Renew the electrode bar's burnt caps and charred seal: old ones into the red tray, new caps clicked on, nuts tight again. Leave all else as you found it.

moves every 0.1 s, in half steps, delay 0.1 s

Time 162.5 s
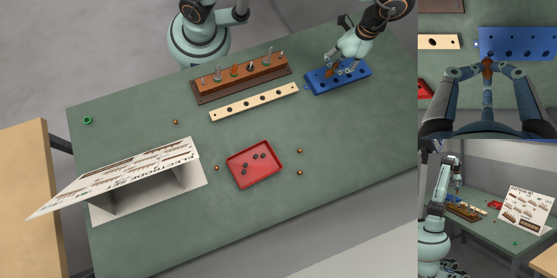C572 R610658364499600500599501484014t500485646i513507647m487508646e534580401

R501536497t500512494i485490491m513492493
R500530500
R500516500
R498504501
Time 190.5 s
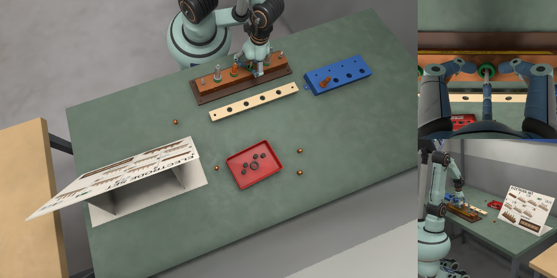C572 R539673380499600500599501485042t500471632i525515633m475514632e486559425

R502440499
R507428497
R519420494
R544426490t500503499i496498498m503499499
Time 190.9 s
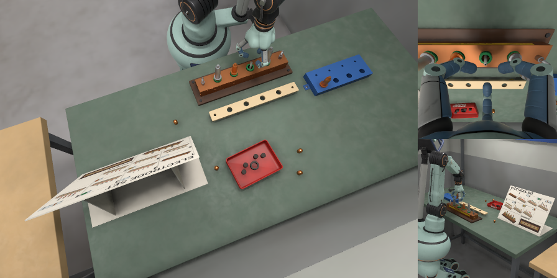C572 R541657379499600500599501485042t500471632i525515633m475514632e481559430

R571440482t500503500i497498499m503499500
R593468477t500503499i497498498m503498499
R604492474t500499501i501500501m499500501
R608506472t500502500i497498499m503498499
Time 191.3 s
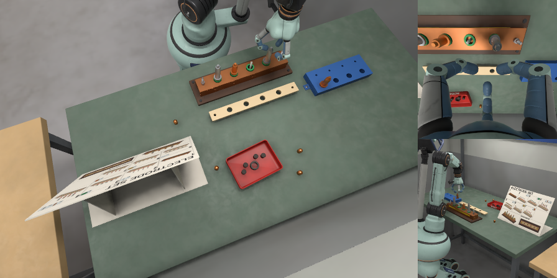C572 R557649376498600500599501485036t500474632i522513631m478513632e487560424

R608512472t500499501i501501501m500500501
R606514473500500496500t500502499i497498499m504498499
R607512475t500500501i501501501m499501501
R609512474
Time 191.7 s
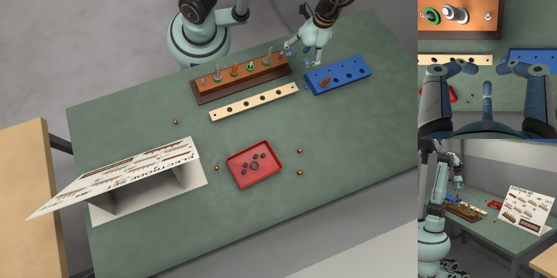C572 R583651370499600501599501485033t500475632i521512632m479512632e510566410

R608514472t500499501
R603516475
R594522476
R567538484
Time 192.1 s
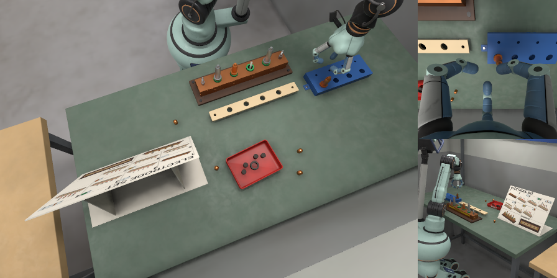C572 R606654365499600501599501485036t500474633i522513632m478513633e529576402

R539554489
R519552494
R505538498
R500522500
